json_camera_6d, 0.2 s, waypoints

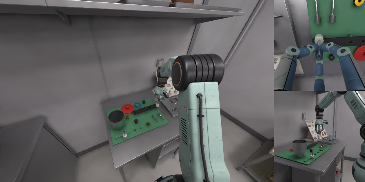R 176 78 755, 0 80 60, -98 -11 15, 3, tips 0 -10 145, 8 5 145, -8 4 145. Base. Camera 665, 0 -80 -60
{"arm": {"position": [0.176, 0.078, 0.755], "rotation": [-0.188, 0.592, -0.784, -0.982, -0.110, 0.152], "gripper": 0.003, "thumb": [0.000, -0.010, 0.145], "index": [0.008, 0.005, 0.145], "middle": [-0.008, 0.004, 0.145]}, "base": [0.000, 0.000, 0.000]}

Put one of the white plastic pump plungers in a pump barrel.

{"arm": {"position": [0.188, 0.060, 0.744], "rotation": [-0.213, 0.589, -0.780, -0.977, -0.125, 0.173], "gripper": 0.019, "thumb": [0.000, 0.010, 0.132], "index": [-0.019, -0.011, 0.122], "middle": [0.019, -0.011, 0.123]}, "base": [0.000, 0.000, 0.000]}
